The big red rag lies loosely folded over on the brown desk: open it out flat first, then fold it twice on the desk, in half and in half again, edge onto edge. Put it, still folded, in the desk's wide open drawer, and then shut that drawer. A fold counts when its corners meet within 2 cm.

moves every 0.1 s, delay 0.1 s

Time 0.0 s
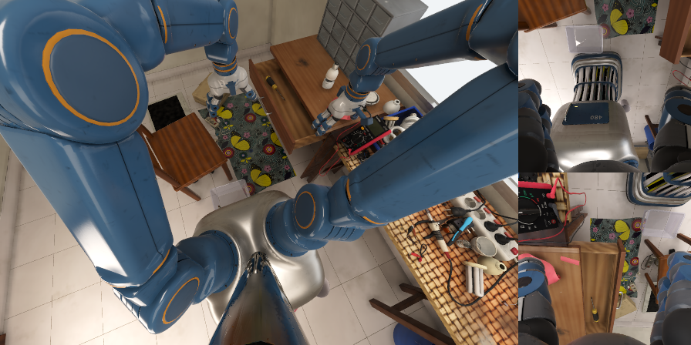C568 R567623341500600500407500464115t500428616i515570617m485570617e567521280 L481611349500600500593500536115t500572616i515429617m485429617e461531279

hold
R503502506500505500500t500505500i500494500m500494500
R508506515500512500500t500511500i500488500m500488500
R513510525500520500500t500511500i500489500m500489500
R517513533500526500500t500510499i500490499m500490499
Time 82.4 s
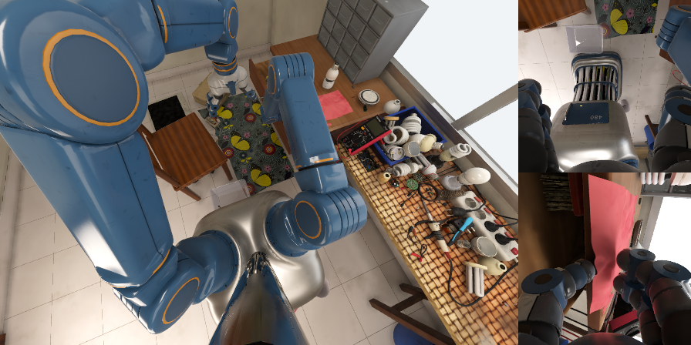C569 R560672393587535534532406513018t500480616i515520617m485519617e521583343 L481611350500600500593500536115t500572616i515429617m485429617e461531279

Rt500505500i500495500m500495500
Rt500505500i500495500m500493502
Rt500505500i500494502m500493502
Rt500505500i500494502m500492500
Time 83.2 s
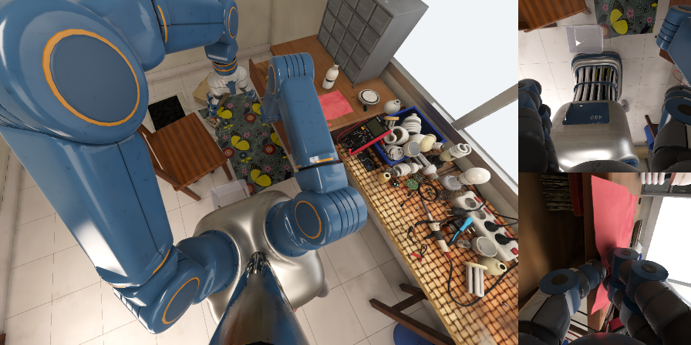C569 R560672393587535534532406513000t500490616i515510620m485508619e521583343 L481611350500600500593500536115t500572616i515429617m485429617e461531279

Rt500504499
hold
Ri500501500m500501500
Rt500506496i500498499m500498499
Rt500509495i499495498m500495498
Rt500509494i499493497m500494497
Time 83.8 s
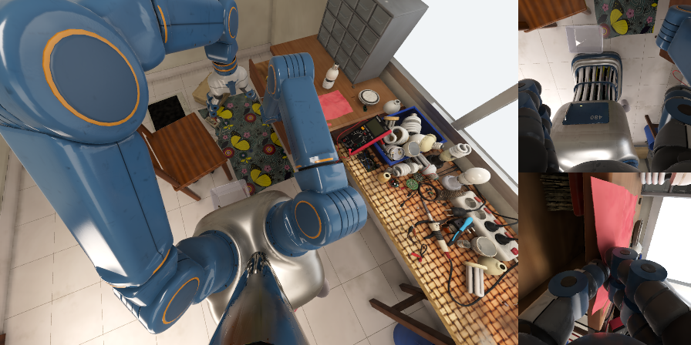C569 R560672393587535534532406513000t500494617i516509620m484509620e521583343 L481611350500600500593500536115t500572616i515429617m485429617e461531279

hold
Rm501494497
Rt500508495
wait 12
R502494500496500509500
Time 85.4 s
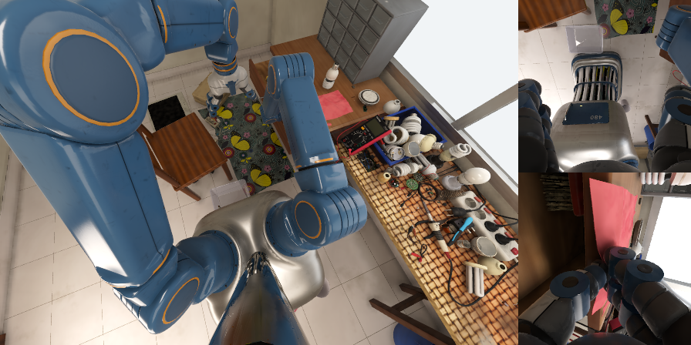C569 R560672393587535534532406513000t500496616i516508620m484508620e521583343 L481611350500600500593500536115t500572616i515429617m485429617e461531279

R504489501493500518500
R506488501492500522500
R507489501491500523500
R506491502491500524500
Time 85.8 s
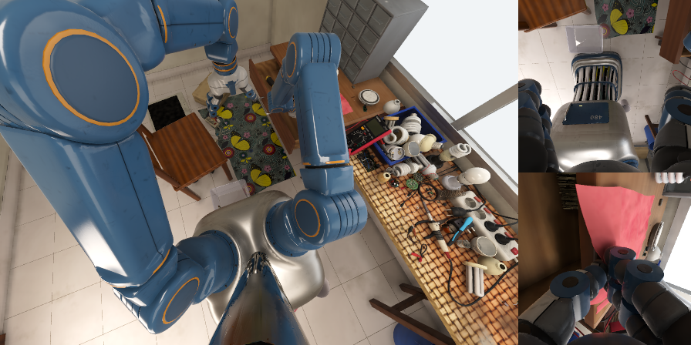C568 R562668393575559529555419522000t500496616i516508620m484508620e531571341 L481611350500600500593500536115t500572616i515429617m485429617e461531279

R506493502491500523500
R506494502490500523500e545485489
R507494503491500523500e546492489
R508495503491500523500
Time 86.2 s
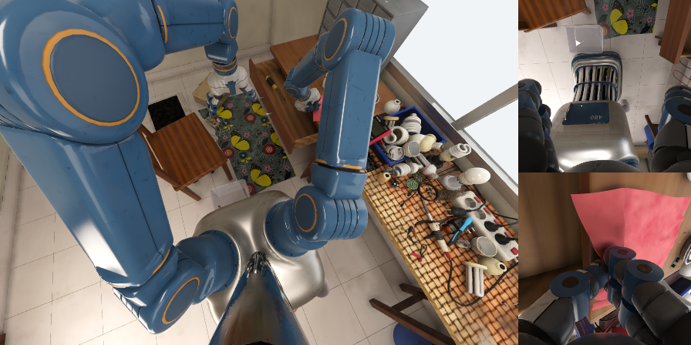C569 R565665394549585519579447531000t500496616i516508620m483508620e549561336 L481611350500600500593500536115t500572616i515429617m485429617e461531279

R508496502491500524500
R508496503491500524500
R508496503491500523500
R511497503490500523500
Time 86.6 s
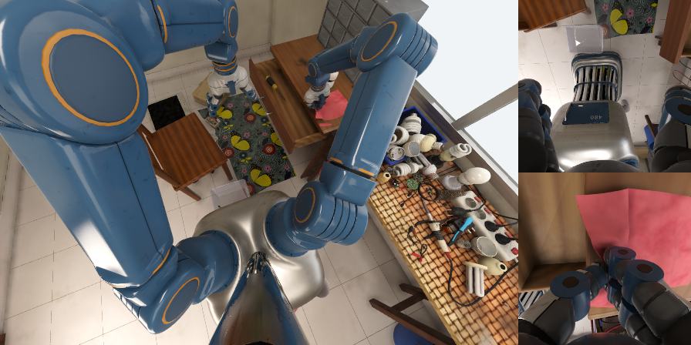C568 R568663396517598507591482536000t500496616i516508620m483508620e567561332 L481611350500600500593500536115t500572616i515429617m485429617e461530279

R515498505490500523500
R520499507491501522500
R523500508493501519500
R524500507497500508500
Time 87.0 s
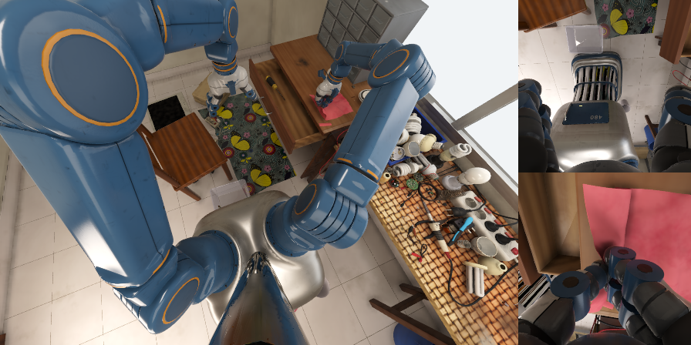C569 R576662398484599494592517536000t500496616i517508620m483508620e579574331 L481611349500600500593500536115t500572616i515429617m485429617e461530279

R524500507502500496500
R523500508504500489500
R523500508505500488500
R524501508504500488500
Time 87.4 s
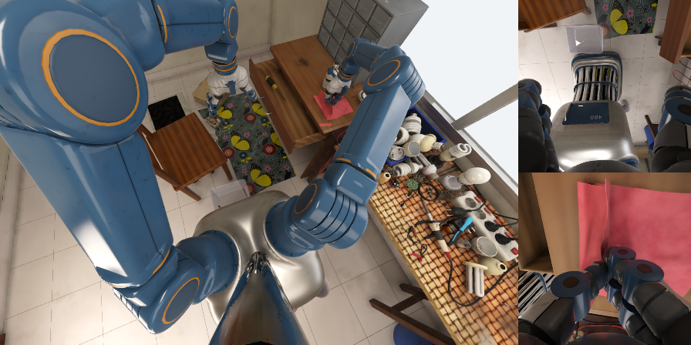C568 R586662402490599496593511536000t500496616i517508620m483508620e581581332 L481611350500600500593500536115t500572616i515429617m485429617e461530279

R524501508504500489500
R521500508504500490500e500502500
R517500506504500492500
R511500503502500495500
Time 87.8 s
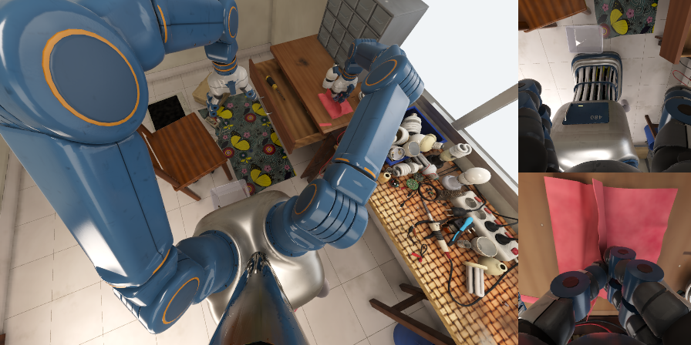C569 R596662405506600502593494536000t500496616i517508620m483508620e580581333 L481611350500600500593500536115t500572616i515429617m485429617e461530279

hold
hold
R499500500
hold
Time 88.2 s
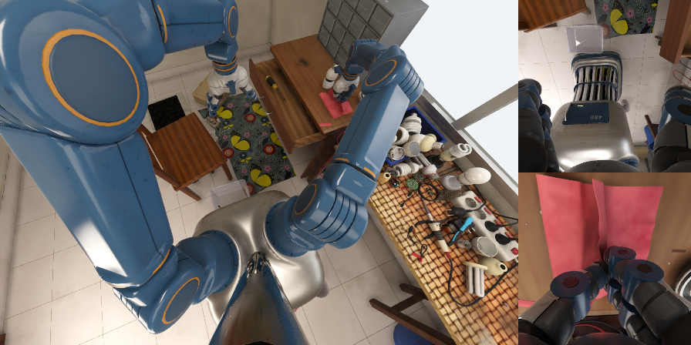C569 R598662406509600503593491536000t500496616i517508620m483508620e580581333 L481611350500600500593500536115t500572616i515429617m485429617e461530279

R501500500501500500500
R507501502504500500500
R513502504506500501500
R515503504507500502500
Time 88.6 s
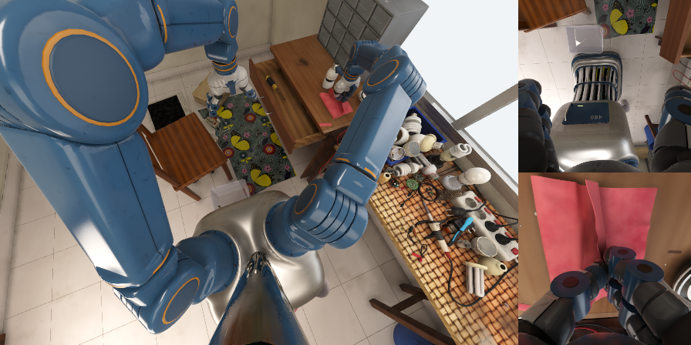C569 R600662407508599507593490536000t500496616i517508620m483508620e580581332 L481611350500600500593500536115t500572616i515429617m485429617e461530279

R514505504507499501500
R512507503506499500500
R509509503504500499500
R506506502
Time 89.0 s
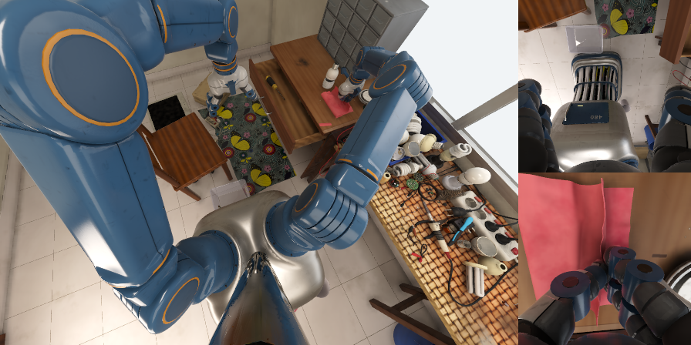C568 R605665408507598516593487536000t500496616i517508620m483508620e584582330 L481611350500600500593500536115t500572616i515429617m485429617e461531279

hold
R500499499501500500500
hold
hold
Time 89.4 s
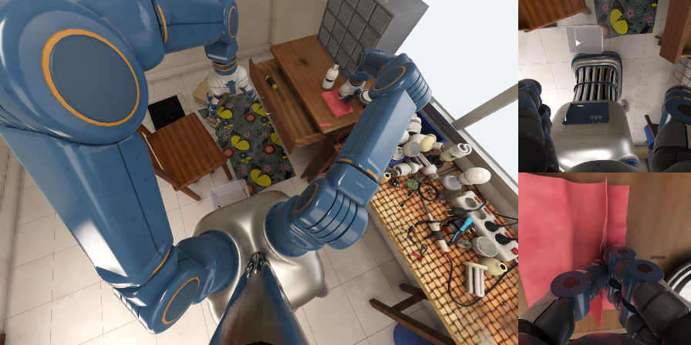C568 R606666409508598518593486535000t500496616i517508620m483508620e585583330 L481611350500600500593500536115t500572616i515429617m485429617e461530279

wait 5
Rt500507495
Rt500499499i499501500m501500499
Rt500489501i499507499m501508500
Rt500483500i498512499m502512499
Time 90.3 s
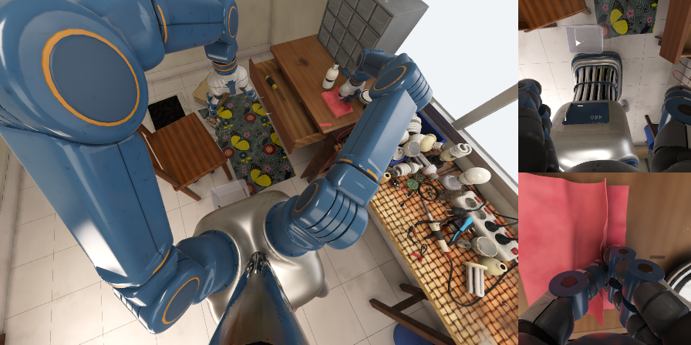C569 R606666409508598518593486535000t500495615i517509620m483509619e585583330 L481611350500600500593500536115t500572616i515429617m485429617e461530279

Ri498513499m502511498
Rt500489500
Rt500495500i500505499
Rm500503500
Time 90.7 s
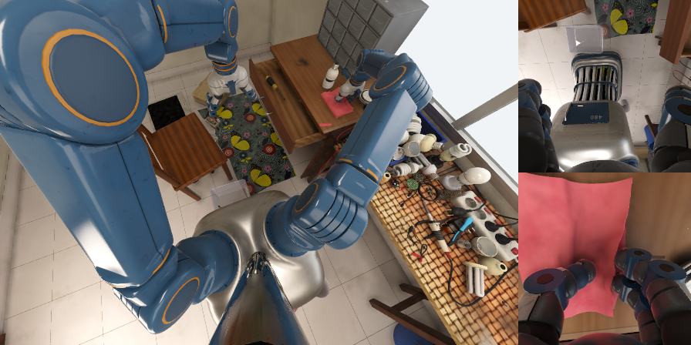C569 R606666409508598518593486535017t500480616i515519618m485518617e585583330 L481611350500600500593500536115t500572616i515429617m485429617e461530279

hold
hold
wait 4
R506500502501500499500
R511499504503500498500
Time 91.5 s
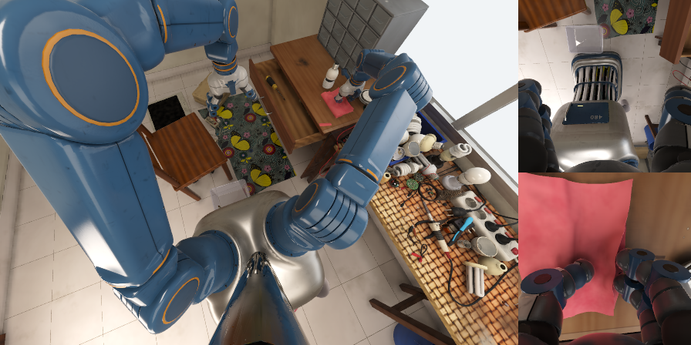C569 R606666409508598518593486535019t500478616i515520617m485520617e585583330 L481611350500600500593500536115t500572616i515429617m485429617e461530279

R511496504504500498500
R509491503503500498500
R505486502
R501483500
